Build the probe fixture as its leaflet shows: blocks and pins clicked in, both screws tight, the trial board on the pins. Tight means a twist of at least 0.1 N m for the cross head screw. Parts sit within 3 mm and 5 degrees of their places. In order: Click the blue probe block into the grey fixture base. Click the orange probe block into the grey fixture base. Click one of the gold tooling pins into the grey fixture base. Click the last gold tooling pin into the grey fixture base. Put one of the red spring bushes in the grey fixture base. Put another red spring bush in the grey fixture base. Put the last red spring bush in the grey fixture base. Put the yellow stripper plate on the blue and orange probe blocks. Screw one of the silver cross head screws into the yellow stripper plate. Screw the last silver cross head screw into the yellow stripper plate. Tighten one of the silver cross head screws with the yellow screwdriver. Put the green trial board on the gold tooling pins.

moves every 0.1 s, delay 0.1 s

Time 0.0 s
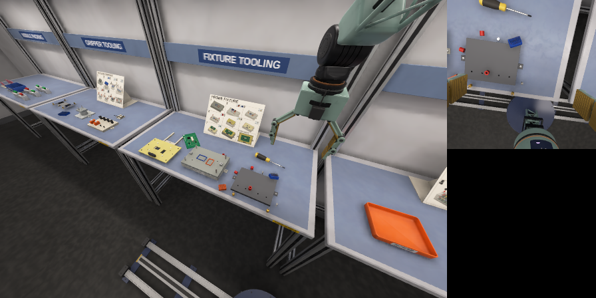C542 R569601359501600500590499457176e556446265

hold
B500500506
B500500520
B500500538
B500500554
B500500562
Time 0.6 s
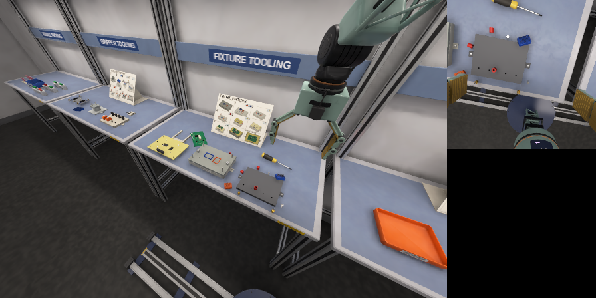C542 R569601359500600500590500457176e557446264

B500500562
B500500555
B500500541
B500500521
hold
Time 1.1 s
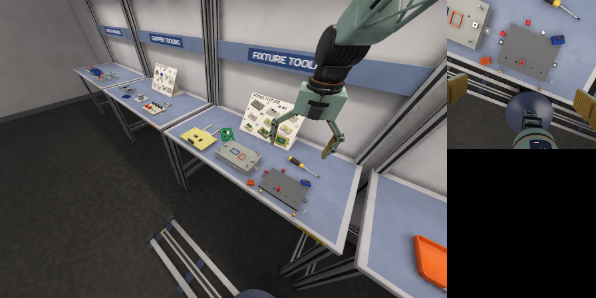C542 R569601359502600500590498457176e557446265

hold
hold
hold
hold
R507508503498499501460
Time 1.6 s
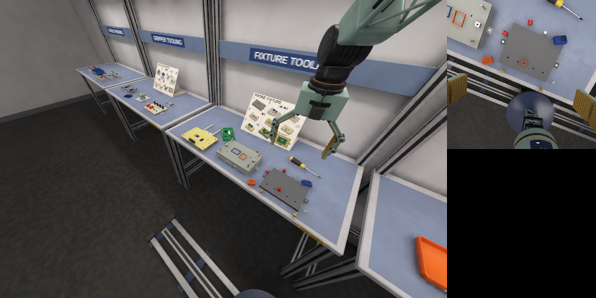C542 R569601359501600500590499457176e556446265

R516518506497498501460
R526531511495497503460
R530537511494496503460
R534540513493495504460
R534541513494495504460
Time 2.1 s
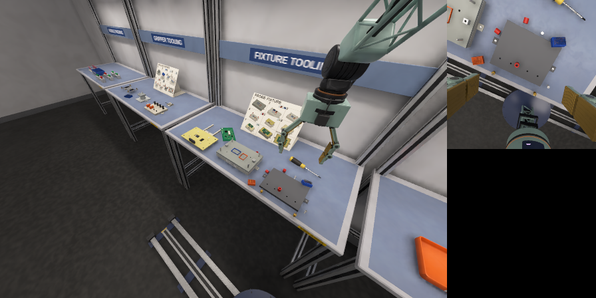C542 R580614363496600492592500462139e563451279

R535540514495496504460
R535541514495496504460
R534541515495496505460
R534541514496496505460
R534541514496496505473
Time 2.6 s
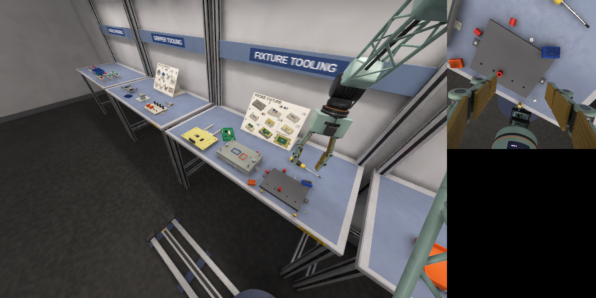C542 R597635370486597480595507469083e580468305

R534540514497496506500
R534541515497496506500
R533539514498496506500
R527533511499497505500
R521524508500498504500
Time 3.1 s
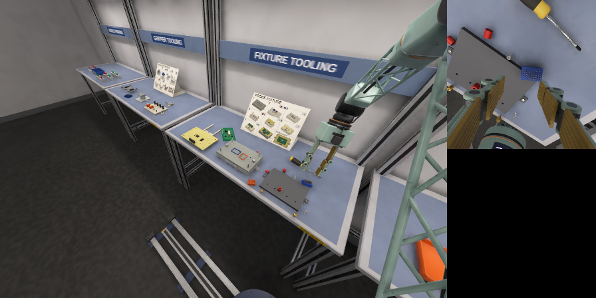C542 R615655377476593471595517475063e599490326

R511512504
R504504502501500499500
hold
hold
R497508493502500498500
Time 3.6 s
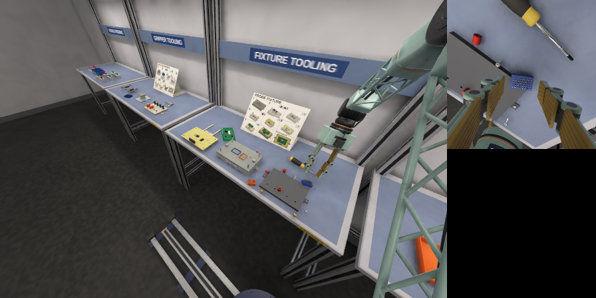C542 R619660379474592471595520476063e605498330

R494517487
R492524486502500499500
R493526490
R494522492
R496517495
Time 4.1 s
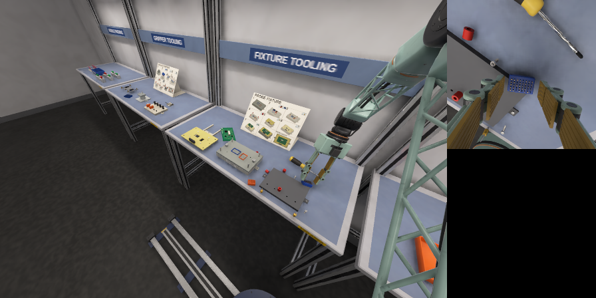C542 R616670373475593473595519476063e605498331

R498508497
hold
hold
R500500500500500500477
hold
hold
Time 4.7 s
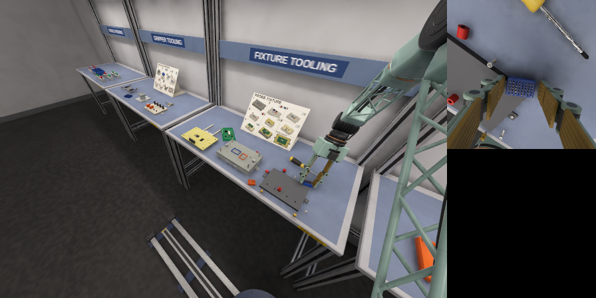C542 R615673372475593473595519476063e606500332

hold
hold
hold
hold
hold
R499489501
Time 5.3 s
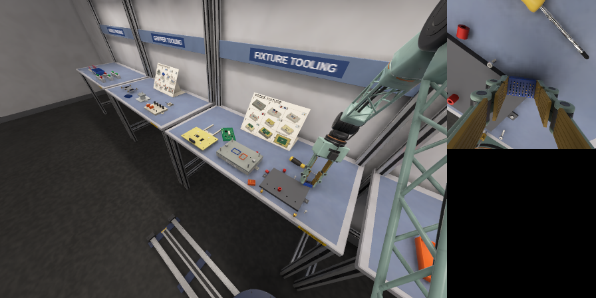C542 R615673372475593473595519476049e606500332

R496477502500500499500
R486468508500502497500
R473469515500503496500
R462479522500504494500
R455490526500505493500
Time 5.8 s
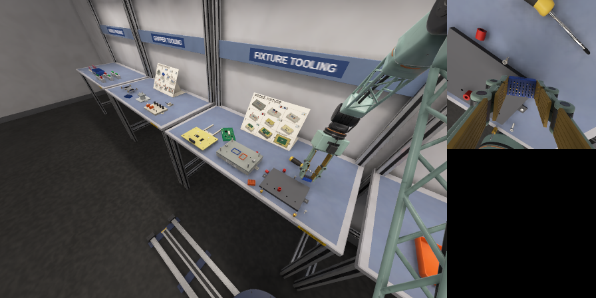C542 R610662376478594474595515474049e598492328

R452497528501506493500
R452497528502506494500
R453496527503506495500
R453497526503507495500
R452497526504507495500
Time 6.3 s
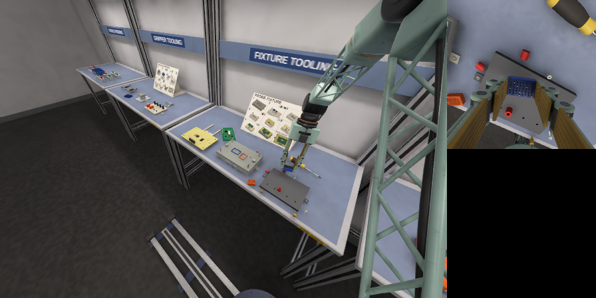C542 R586658389488597477594503465049e578489332

R452497527505506496500
R452496527505506496500
R453497528505507497500
R453496528505507497500
R453496527505507497500
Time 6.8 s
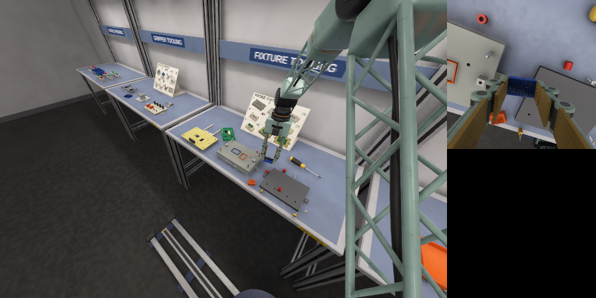C542 R561657403495599484589496454049e559489335

R453496527506507498500
R453497528506506498500
R453497528506506499500
R453498528506507499500
R454501527507507499500
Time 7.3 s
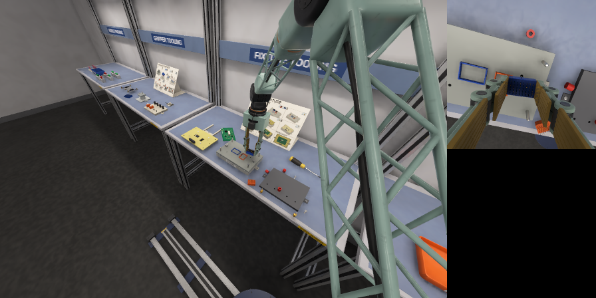C542 R536655417500600492582495444049e543491337

R458505525507506499500
R471514518505504500500
R486520509
R496516503
R500506500
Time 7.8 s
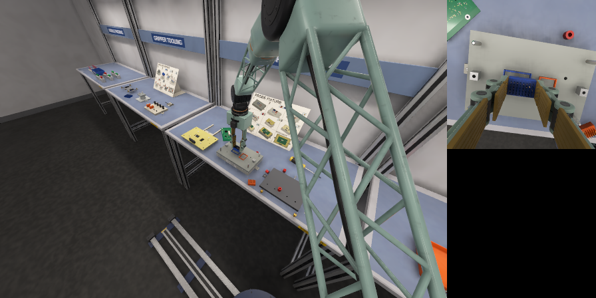C542 R519660428502600499577497436049e531497341

hold
hold
hold
hold
R498505503500501500500
R496509505500502500500
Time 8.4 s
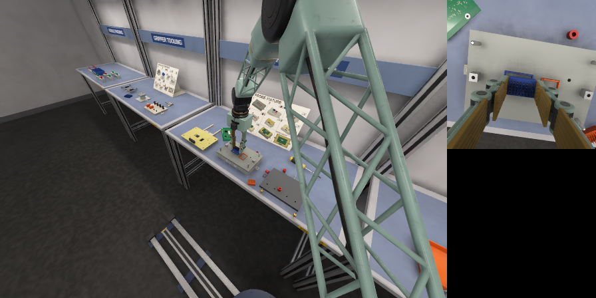C542 R519661428501600500577499436049e531497342

R496513504
R498511501
R500511500
R501506499501500501500
hold
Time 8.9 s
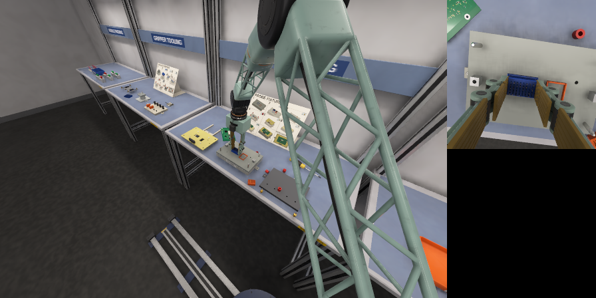C542 R517665430501600501576500435049e530500344

hold
R500501499
R500498499
hold
hold
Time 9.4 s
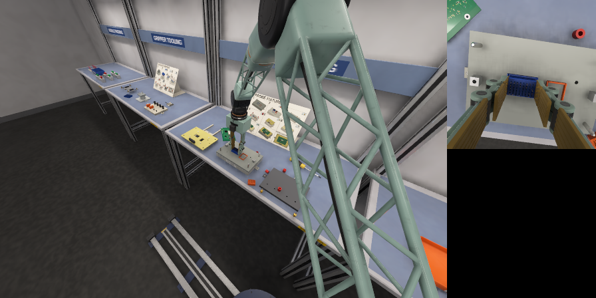C542 R517665429501600500576500435049e531500344

hold
R500499500499500500514
R500499500500500500513
hold
hold
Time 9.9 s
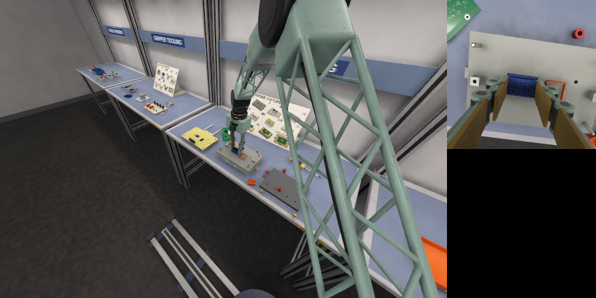C542 R517665429501600500576500435051e531500343

R500500500
hold
R500498499
R501489498
R502479495
R504477490500502500500
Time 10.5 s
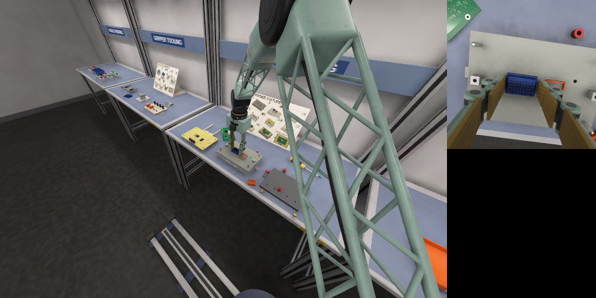C542 R517663429501600500576500435062e531498342

R506483485499505500500
R508491480499510500500
R509495475499516500482
R512497467499519500500
R515497461499521500500
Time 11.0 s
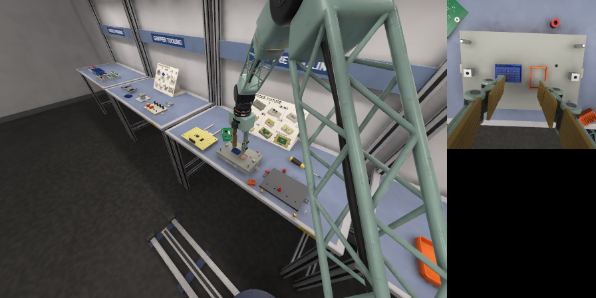C542 R521655420500600501566500425062e533489335

R516497458499521500500
R516498458499521500500
R516498458498521500500
R516497458498521500500
R516498458498521500500
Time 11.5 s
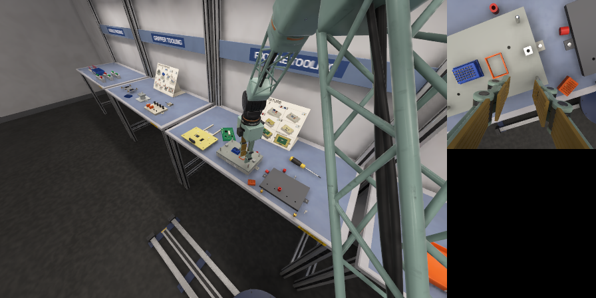C542 R529654400500600501533501406044e538478324

R516498459498520499500
R515498462498519499500
R512499467498518500500
R509502474498515500500
R507508481498511500500
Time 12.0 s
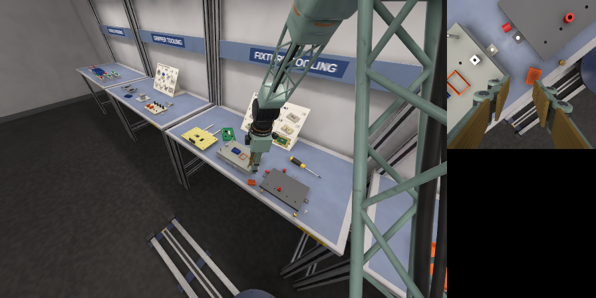C542 R537653380500600502498502400044e542470313

R505515488
R504521492
R501515497499500499500
R500506499
hold
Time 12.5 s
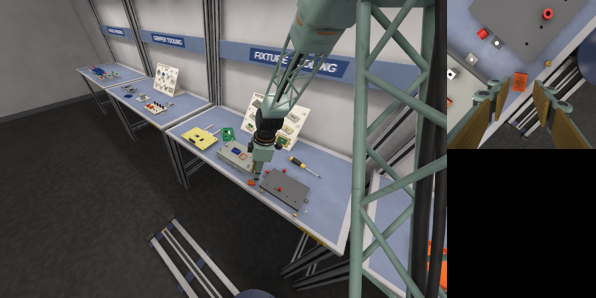C542 R539660373500600500488500401044e543472316

hold
hold
hold
R496510502
R493520503
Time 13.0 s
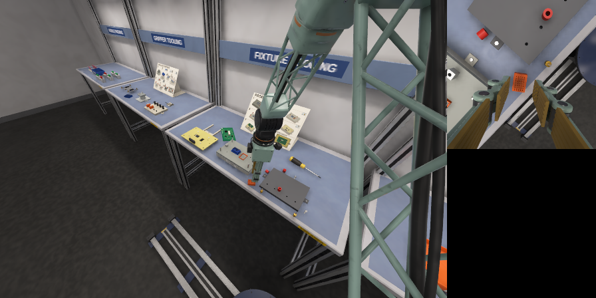C542 R539660373500600500487500401044e543472316

R494528503
R498528501500500500500
R500524500
R500518500
R500509500
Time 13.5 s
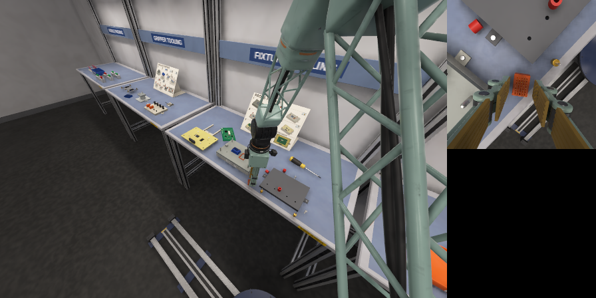C542 R537673374501600499487499401044e541480326

hold
hold
R500499499500500500476
hold
hold
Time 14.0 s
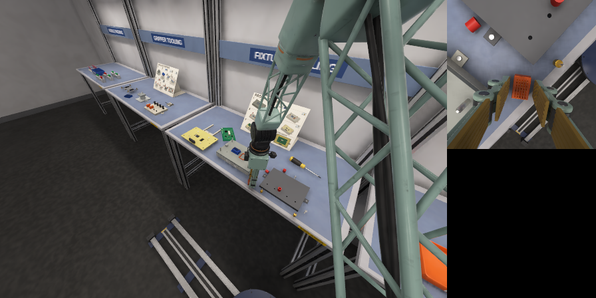C542 R537675374501600500487500401044e541482328

hold
hold
hold
hold
hold
R500488501
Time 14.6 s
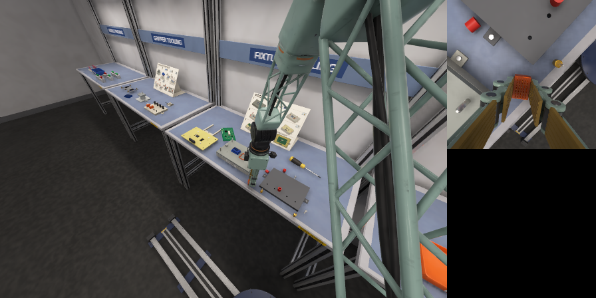C542 R537675374501600499487500401029e541482328

R500475502
R498461508
R497459515500499500500
R496466520499493500500
R496477522499487500500
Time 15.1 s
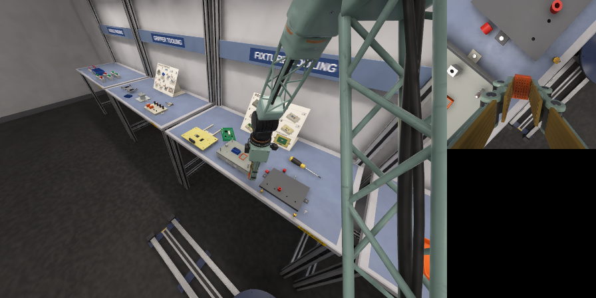C542 R536661377501600500488500401029e541474319

R495487525499480500500
R494490529500474500500
R493493535501472500500
R493494540501472500500
R492496543501472500500
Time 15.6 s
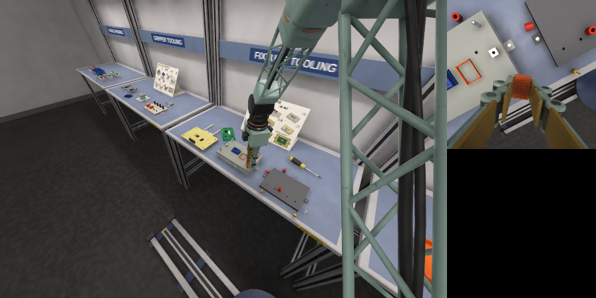C542 R533653391501600499525499403029e540475320

R492497542501472501500
R493498538502472501500
R494501532502473501500
R495507526502481500500
R496515521502489500500
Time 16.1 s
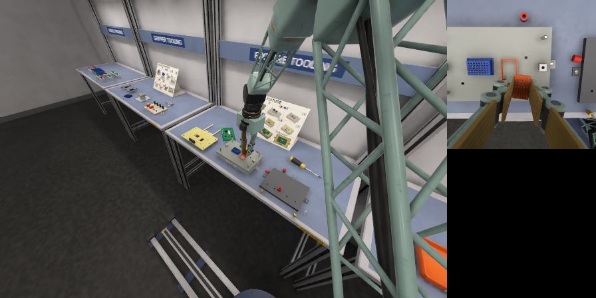C542 R530651411501600498569498428029e538483329

R497523514
R498526507
R499518503
hold
R500499499
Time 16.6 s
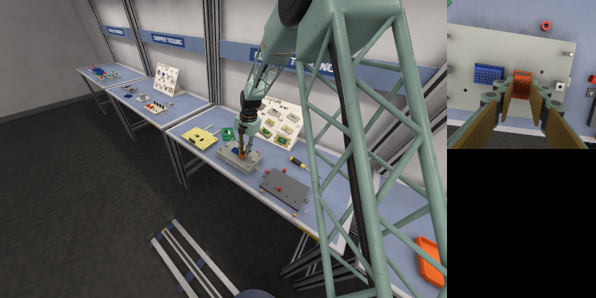C542 R528661417501600499576499435029e537491337

hold
hold
hold
R500505500
R500510500
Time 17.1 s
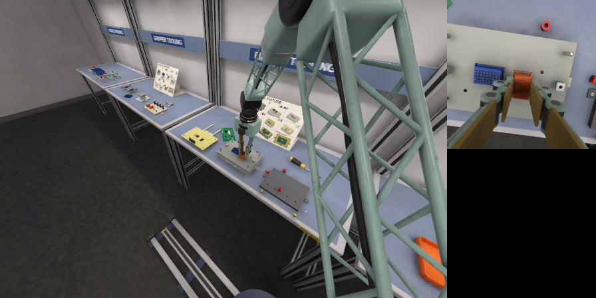C542 R528661417501600500576500435029e537491337

R500513500
R500511500
R501507499
hold
hold
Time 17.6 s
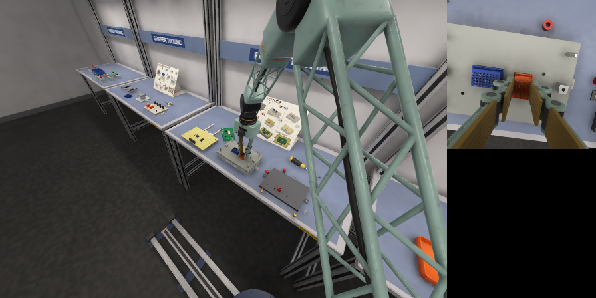C542 R528665418501600500576500435029e537493339

R501503499
R501500499
R501499498
hold
hold
R501499499500500500515
R501499499500500500513
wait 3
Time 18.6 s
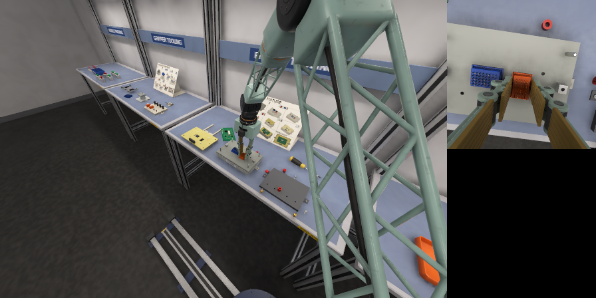C542 R528664417501600500576500435042e537492338

hold
R500493499
R500481497
R504472488
R510470474499501500500
R516479460499502500500
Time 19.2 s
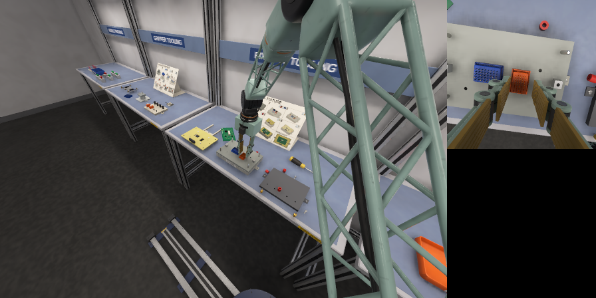C542 R529658415501600501576500435042e538488334

R519490450499503500500
R521500446499504500485
R521503446499504500500
R521503446498503500500
R521502446498503499500
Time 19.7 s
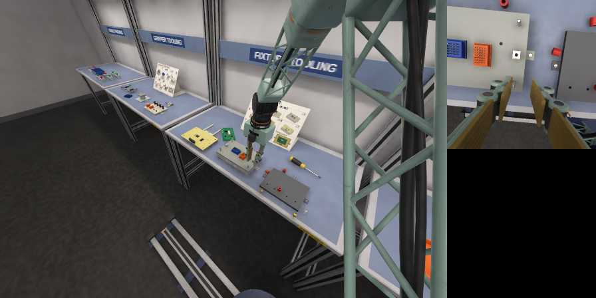C542 R538653391500600502572501431029e543474319

R521503447497503499500
R520503447497504499500
R517507455
R511513468498502500500
R506514483
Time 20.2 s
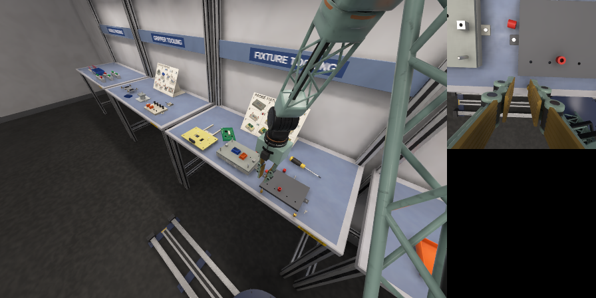C542 R549655365500600502568501427027e549466308

R503509494
hold
hold
hold
hold
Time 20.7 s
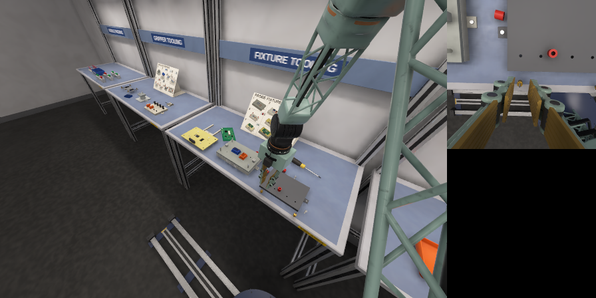C542 R550658360500600500567500426027e550467309

R497511498
R495522496
R495530496
R497529497
R498524499
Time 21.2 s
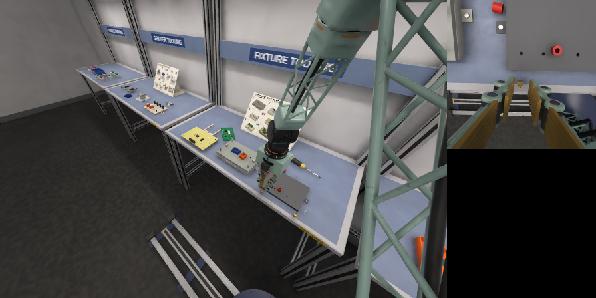C542 R549666359500600499568499426027e549472316

R499518500
R499508499
hold
R500499500
R500500500500500500473
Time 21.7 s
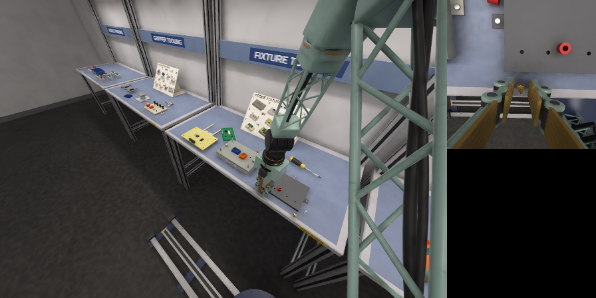C542 R548674359500600500568500426027e549477322

hold
R500500500
hold
hold
hold
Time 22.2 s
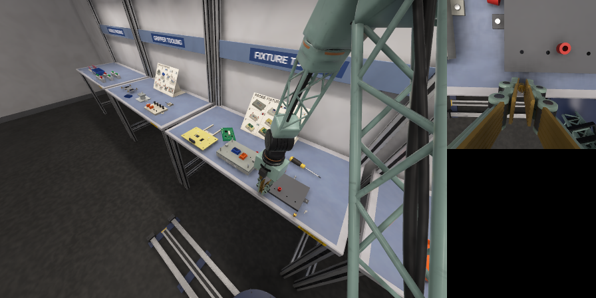C542 R548674359500600500568500426012e549477322

hold
hold
R499489500
R498477502
R493465509
R487463520
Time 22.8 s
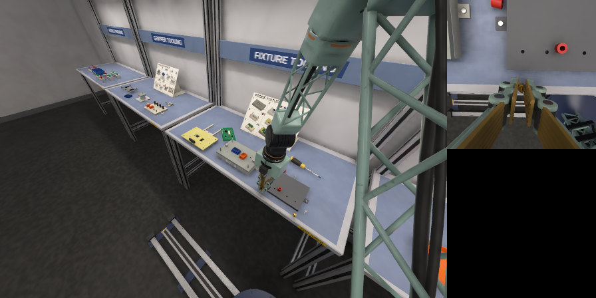C542 R548667360500600500567500426011e549474319

R479470531499502500500
R474482540499503500500
R471494546500503500500
R471498547500502500500
R470498546501502501500
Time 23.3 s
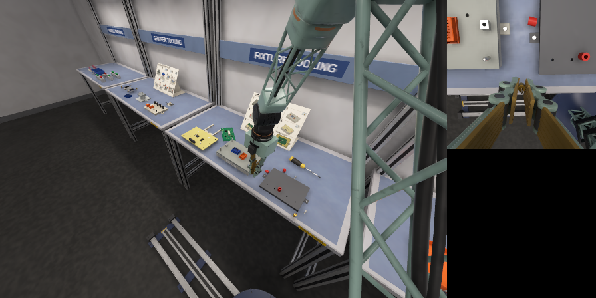C542 R536656377502600498564498424011e542471315

R470499546502503501500
R470498545
R471498546502502501500
R471498546502502501500
R470499546502503501500
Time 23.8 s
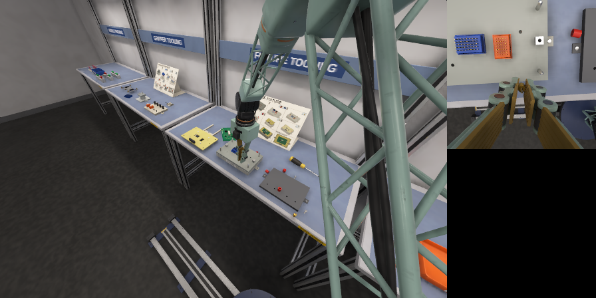C542 R521655401502600498561497421011e533480325

R470499545502503501500
R470499545502502501500
R471503544502502501500
R474508540502503501500
R482516527
